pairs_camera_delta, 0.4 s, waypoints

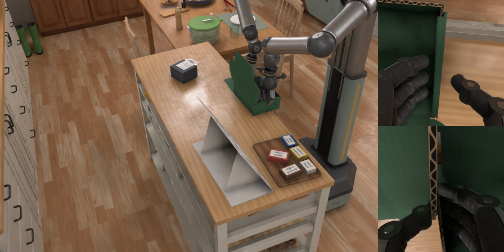R 294 -216 2195, -23 85 47, 37 52 -77, 0, tips 0 -10 144, 23 5 146, 0 5 146, -23 6 146. L 391 -130 1998, 3 79 62, 35 57 -74, 28, tips 0 22 145, 23 -24 148, 0 -23 148, -23 -24 148. Base. Camera 1259, -7 -78 -63

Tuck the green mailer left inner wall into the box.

R: position x=+0 y=+4 z=+5 rotation rx=+0.3 ry=-0.1 rz=+0.0 grip=+1 thumb thumb_x=+0 thumb_y=+14 thumb_z=-6 index index_x=+0 index_y=-7 index_z=-2 middle middle_x=+0 middle_y=-8 middle_z=-3 ring ring_x=+0 ring_y=-9 ring_z=-4 | L: position x=+2 y=+33 z=+31 rotation rx=-0.5 ry=-0.8 rz=+1.0 grip=-2 thumb thumb_x=+0 thumb_y=+0 thumb_z=+0 index index_x=+0 index_y=+2 index_z=-1 middle middle_x=+0 middle_y=+2 middle_z=-1 ring ring_x=+0 ring_y=+2 ring_z=-1 | base forward=+0 left=+0 turn_left=+0.0
